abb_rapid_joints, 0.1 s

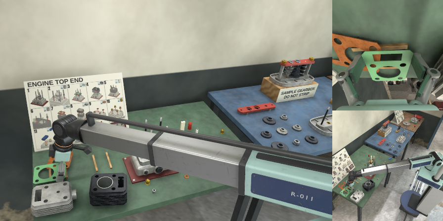R joints -40 78 237 249 6 -67 132, 783 638 15, 9 20 -98, -99 8 -8, 89. Torso joints 698. Base. Camera -109 606 850, 77 -35 -54, -36 -93 8
MoveAbsJ [-39.7,78.3,236.6,249.3,6.2,-66.9,131.8], vmax, fine, tool0;
g_MoveTo 89.1;
Set_torso [698.3];
Set_base [0.0,0.0,0.0];

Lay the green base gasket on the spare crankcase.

MoveAbsJ [-39.7,79.1,235.1,247.9,6.2,-67.7,131.9], vmax, fine, tool0;
g_MoveTo 79.0;
